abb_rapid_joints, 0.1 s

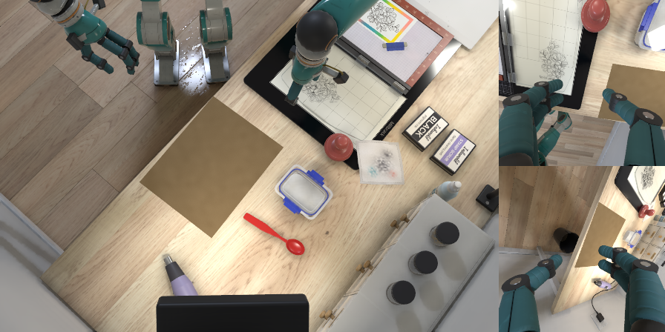R joints 87 78 -38 128 88 -71 1, 486 -120 926, 33 46 -82, 22 81 55, 52, tips 0 -37 146, 12 32 147, -12 32 147. L joints 106 72 -58 92 -86 104 9, 551 271 914, -2 3 -100, 80 -60 -3, 57, tips 0 39 146, 12 -35 147, -12 -35 147. Torso joints 354. Camera 1041 71 1995, -28 6 -96, 8 100 4
T_ROB_R: MoveAbsJ [87.0,77.6,-37.6,128.2,88.0,-70.8,0.7], vmax, fine, tool0;
T_ROB_R: g_MoveTo 52.1;
T_ROB_R: Set_thumb [0.0,-37.4,145.6];
T_ROB_R: Set_index [11.5,31.8,146.6];
T_ROB_R: Set_middle [-11.5,31.8,146.6];
T_ROB_L: MoveAbsJ [106.4,72.1,-57.6,92.3,-85.5,104.2,9.1], vmax, fine, tool0;
T_ROB_L: g_MoveTo 57.0;
T_ROB_L: Set_thumb [0.0,39.1,145.9];
T_ROB_L: Set_index [11.5,-35.0,146.7];
T_ROB_L: Set_middle [-11.5,-35.0,146.7];
Set_torso [354.0];

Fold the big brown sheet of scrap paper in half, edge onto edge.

T_ROB_R: MoveAbsJ [79.5,80.1,-36.0,130.2,82.1,-61.6,2.8], vmax, fine, tool0;
T_ROB_R: g_MoveTo 45.2;
T_ROB_R: Set_thumb [0.0,-34.4,145.6];
T_ROB_R: Set_index [11.5,30.8,146.6];
T_ROB_R: Set_middle [-11.5,30.8,146.6];
T_ROB_L: MoveAbsJ [106.4,70.2,-58.3,91.3,-86.6,103.7,18.6], vmax, fine, tool0;
T_ROB_L: g_MoveTo 45.3;
T_ROB_L: Set_thumb [0.0,34.1,144.9];
T_ROB_L: Set_index [11.5,-32.0,145.7];
T_ROB_L: Set_middle [-11.5,-32.0,145.7];
